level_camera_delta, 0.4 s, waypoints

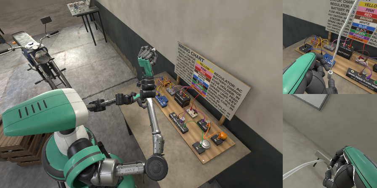R 27 357 647, 58 -47 66, -64 -77 2, 2, tips 19 33 107, 19 55 107, 6 45 63, -10 43 56, -22 42 50. L -20 785 652, 65 73 -20, -30 0 -95, 12, tips 18 -28 106, 18 -66 108, 6 -43 74, -10 -40 66, -21 -40 59. Base. Camera 984, -6 72 69, 100 8 0

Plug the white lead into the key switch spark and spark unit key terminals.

R500500500500500500499t500510495i501494497m500500500r500499500l500500500 L504500501500500500499t500500500i500500500m500500500r500500500l500500500 B500500500
